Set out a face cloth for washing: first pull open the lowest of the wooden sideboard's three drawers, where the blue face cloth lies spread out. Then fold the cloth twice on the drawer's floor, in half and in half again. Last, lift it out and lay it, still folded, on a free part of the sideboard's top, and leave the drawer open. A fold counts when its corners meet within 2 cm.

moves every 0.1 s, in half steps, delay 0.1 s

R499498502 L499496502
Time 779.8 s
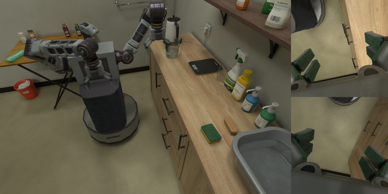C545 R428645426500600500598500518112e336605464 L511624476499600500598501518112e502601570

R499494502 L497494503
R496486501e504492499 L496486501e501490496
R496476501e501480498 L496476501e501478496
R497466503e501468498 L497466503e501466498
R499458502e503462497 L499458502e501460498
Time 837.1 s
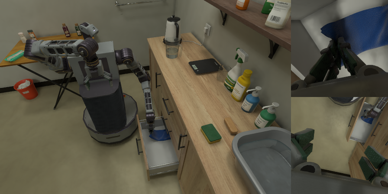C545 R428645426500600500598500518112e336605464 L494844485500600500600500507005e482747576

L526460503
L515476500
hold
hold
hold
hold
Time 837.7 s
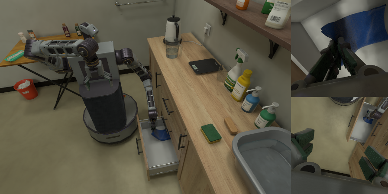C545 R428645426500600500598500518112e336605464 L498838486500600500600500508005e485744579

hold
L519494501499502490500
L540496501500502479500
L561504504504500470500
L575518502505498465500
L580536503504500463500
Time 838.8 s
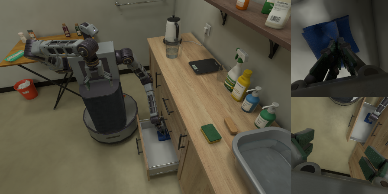C545 R428645426500600500598500518112e336605464 L524854486535594504594465506005e487747569

L507518502497500503500
hold
L500498500
hold
L498498501
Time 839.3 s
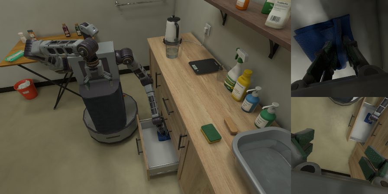C545 R428645426500600500598500518112e336605464 L526858486533594502594467506026e487747566

hold
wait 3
L500494500500500500504
L498476501501500496500
L496458501502500491514
L484452500499500498500
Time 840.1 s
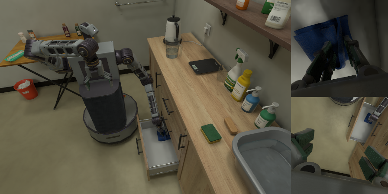C545 R428645426500600500598500518112e336605464 L525856486535594502594465506032e487747567

L470460504498500509509
L459476509499500517500
L454494513498498523500
L461500511500500521503
L473500508500500515500
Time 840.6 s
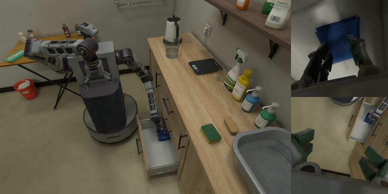C545 R428645426500600500598500518112e336605464 L516850488523597501597477507049e488745574

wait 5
L501498502
hold
hold
hold
L495512491499500502500
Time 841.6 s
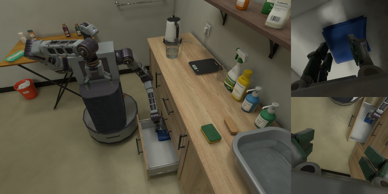C545 R428645426500600500598500518112e336605464 L514850489519598501598481507050e487745575

L491528482499500504500
L488532480499500504500
L489524484
L493510491
L497500497498500501500
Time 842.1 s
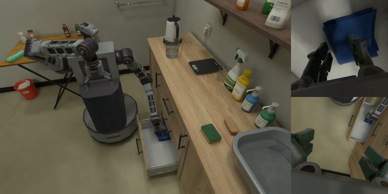C545 R428645426500600500598500518112e336605464 L512857486516599501598484507050e486747569

L500496500
hold
hold
L500502500
L500506500
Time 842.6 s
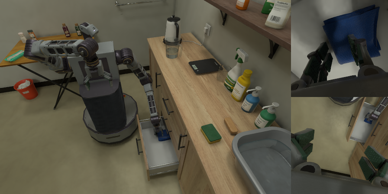C545 R428645426500600500598500518112e336605464 L512857485515599500599485507050e486747569

L500508500
L501508502
L501508502
L500508500
L500508500
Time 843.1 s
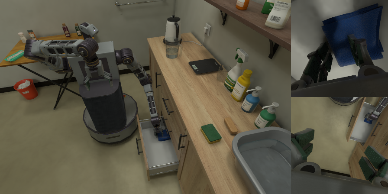C545 R428645426500600500598500518112e336605464 L512860485515599500599485507050e485748567

L498508501
L498508501
L500510500
L500510500
L498494501
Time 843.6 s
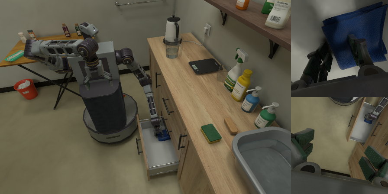C545 R428645426500600500598500518112e336605464 L512863485516599500599484507050e484749566

hold
hold
L500498500
hold
hold
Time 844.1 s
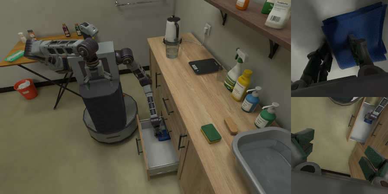C545 R428645426500600500598500518112e336606464 L512862485516599501598484507050e484749566

L507500502
L513502503500500500460
L515500502500500500460
L513498501500500500460
L506498500501500502490
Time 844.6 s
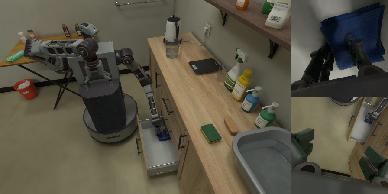C545 R428645426500600500598500518112e336605464 L515862485516599501598484507033e485748565

L499500502501500502490
L499502504500500500490
L501502504500500500490
L501500504500500500490
L501500504500500500490
hold
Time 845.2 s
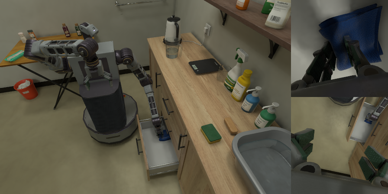C545 R428645426500600500598500518112e336605464 L515862485516599500598484507031e486748565

L501502504501500502490
L497502503501500502490
L497502503501500502490
L497502503501500502493
L497502503500500500493
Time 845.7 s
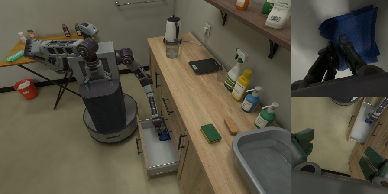C545 R428645426500600500598500518112e336605464 L515862485516599500599484507014e486748565

L497502503500500500494
L497502503501500502494
L497502503501500502494
hold
hold
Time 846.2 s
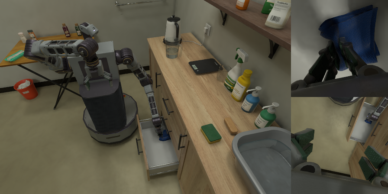C545 R428645426500600500598500518112e336606464 L515862485516599500598484507011e486748565

hold
L493476496501496498500
L490448486503494495500
L488426470502494493500
L488416458501494496500
L484416449501492498500
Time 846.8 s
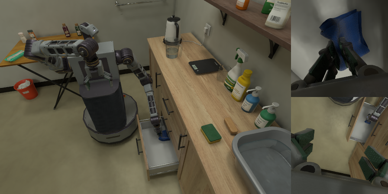C545 R428645426500600500598500518112e336606464 L513851481519598502598481510011e486748567

L483420440500492500500
L482426435501494502500
L481430431499496502500
L478434427499496504500
L478438427499496504500
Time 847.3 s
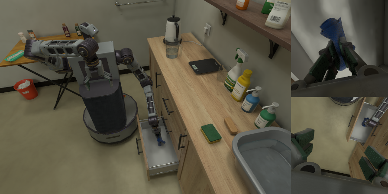C545 R428645426500600500598500518112e336605464 L508832464517598502597482515011e487749560

L478440429499496504500
L480444435499496504500
L484456450
L488470466499498502500
L493484483
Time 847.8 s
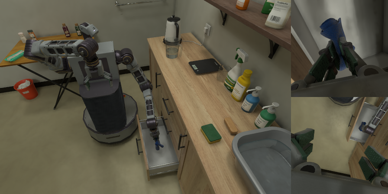C545 R428645426500600500598500518112e336605464 L504819447514599503598486517011e486750546

hold
L500496500
hold
L500496500500498500500
hold
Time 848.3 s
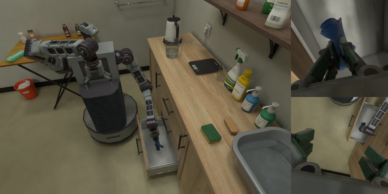C545 R428645426500600500598500518112e336605464 L503818446513599502598486517011e486750544

hold
hold
hold
hold
hold
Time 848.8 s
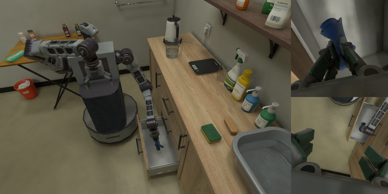C545 R428645426500600500598500518112e336605464 L503818446514599503598486517011e486750544

hold
hold
hold
hold
hold
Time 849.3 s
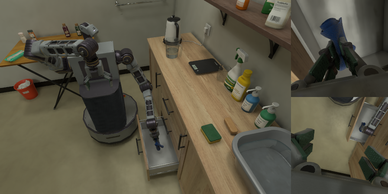C545 R428645426500600500598500518112e336605464 L503818446514599503598486517011e486750544

hold
hold
R499494502 L498492501
R499486502e504492499 L498484501e499490496
R497476503e503480497 L501476502e499478496
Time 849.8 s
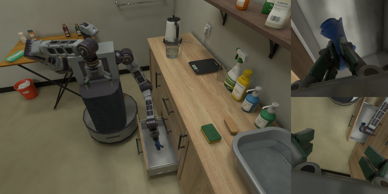C545 R428645426500600500598500518112e336605464 L503817446514599503598486517011e486750544

R496468501e501472498 L501468502e499470496
R496464501e503468497 L500462500e499466496
R498456501e506464498 L498454501e499462496
R499448502e506460498 L500446500e499458496
R497446503e506460498 L499446502e499456498
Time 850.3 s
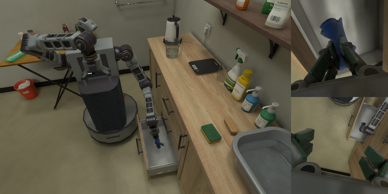C545 R428635426500600500598500518112e336597464 L503808446514599503598486517011e486742544

R497450503e506460498 L498450501e501456496
R496454501e505460496 L498454501e501458496
R498456501e505462496 L500454500e499458496
R498456501e505462496 L501454502e499458496
R497456503e503460497 L498456501e499458496
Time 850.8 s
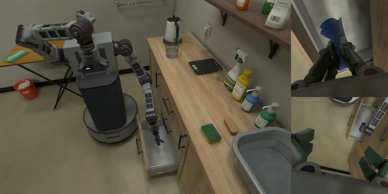C545 R428623426500600500598500518112e337586464 L503795446514599503597486517011e486731544

R497456503e504460499 L498454501e499458496
R496456501e504460499 L498454501e499458496
R498454501e505462496 L501454502e499458496
R499454502e505462496 L501456502e499458496
R497456503e503460497 L498456501e499458496
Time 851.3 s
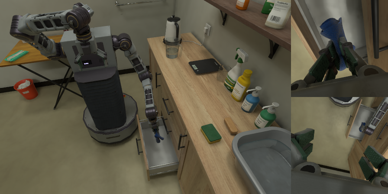C545 R428611426500600500598500518112e337575464 L503784446514599503597486517011e486719544

R497456503e504460499 L498454501e499458496
R496456501e503462497 L498454501e499458496
R496458501e505462496 L500456500e498458494
R497456503e505460496 L498454501e499458496
R497456503e504460499 L498454501e499458496
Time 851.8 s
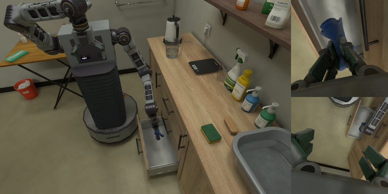C545 R428600426500600500598500518112e337563464 L503773446514599503597486517011e486708544

R497454503e506462498 L499454502e499458496
R496454501e505462496 L501456502e499458496
R499456502e505462496 L500454500e499458496
R499458502e505462496 L498456501e498458494
R497456503e506462498 L498454501e499458496
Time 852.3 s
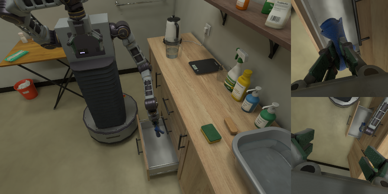C545 R428589426500600500598500518112e337552464 L503762446514599503597486517011e486697544

R496456501e503462497 L498456501e499458496
R496456501e505462496 L499454502e499458496
R497456503e505462496 L499454502e499458496
R497456503e506462498 L498456501e498458494
R497458503e506462498 L498458501e498458494
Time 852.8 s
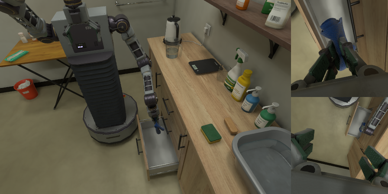C545 R428578426500600500598500518112e337541464 L503751446514599503597486517011e486686545

R497462503e503462497 L498462501e498460494
R497470503e503464495 L499468502e498462494
R496478501e503476495 L498476501e498472494
R496486501e505490496 L500486500e498486494
hold
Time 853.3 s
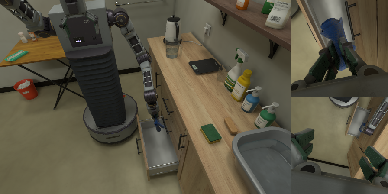C545 R428570426500600500598500518112e336531464 L503743446514599503598486517011e486676544

hold
hold
hold
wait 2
L501478496502498491500
L503462489503498481500
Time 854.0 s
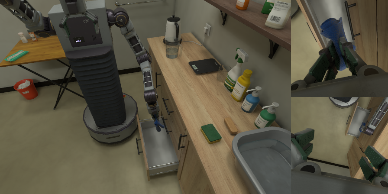C545 R428570426500600500598500518112e336530464 L503743446514599503598486517011e486675544

L503446482505498472500
L505438480507500465500
L506434478508500460500
L506434476508500460500
L504434476508498460500
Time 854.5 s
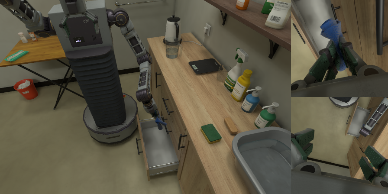C545 R428570426500600500598500518112e336530464 L505730441538592507591461516011e487674538

L502434477508498460500
L500436477508500460500
L499436475508500460500
L501432475508500460500
L501426473506500463500
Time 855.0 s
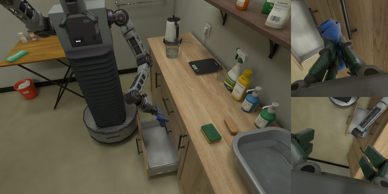C545 R428570426500600500598500518112e336530464 L506714434567573512572432513011e488672526

L500418471506500469500e475496455
L501410466504500476500e444512462
L502400470503500482500e430516466
R497496503 L504392478504500484500e437510468
L507388488e446504471
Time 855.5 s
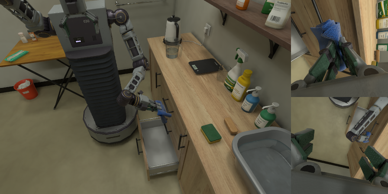C545 R428570426500600500598500518112e336530464 L507692426582555515554416510010e479672515

L510386497500500494500e453500474
L515386502e455498471
L521388507e453494467
L543404511e456494471
L571424516e462494475
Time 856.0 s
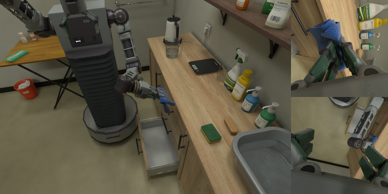C545 R428570426500600500598500518112e336530464 L510663424584552515551414510010e466672508

L595458519e465496485
L606484522e477498492
L610498523e508498500
L612502523
L610502523
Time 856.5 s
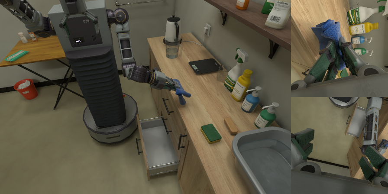C545 R428570426500600500598500518112e336530464 L535653428584551516551414509011e460671504

L611502525
L611502525
L610504523
L590514518
L564528515
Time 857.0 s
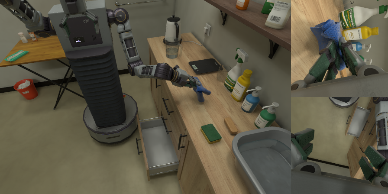C545 R428570426500600500598500518112e336530464 L564655434584551516550414509010e473668505

L523542508
L483552499
L457552493
L446550492
L445544490
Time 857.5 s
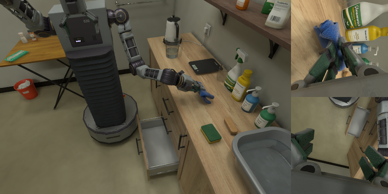C545 R428570426500600500598500518112e336530464 L568667434585551515550414509010e473670508

L446542492499500498500
L448534492
L448528494
L452520493
L459518493501500498500
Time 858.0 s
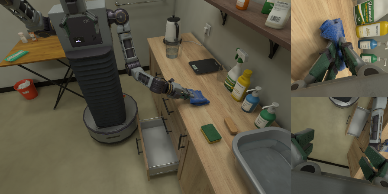C545 R428570426500600500598500518112e336530464 L554678432585551515550414509010e465674512

L472508497
L487502499
hold
hold
hold
